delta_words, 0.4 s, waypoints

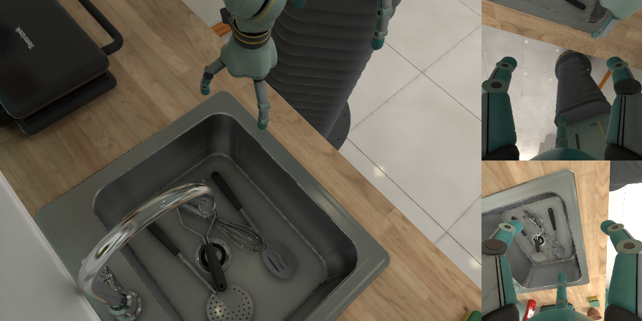R 50 634 449, 1 100 -2, 100 -1 -8, 131, tips 0 -74 147, 64 37 147, -64 37 147. L 211 473 516, 0 100 0, -100 0 8, 142, tips 0 82 147, 71 -41 147, -71 -41 147. Camera 974, 6 90 43, 100 -7 0

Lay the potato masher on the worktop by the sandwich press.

R left 23 down 42 near 76 tipnear 9 cw 1 tipright 2 close 27t500511500i486492500m514492500 L right 0 tipaway 0
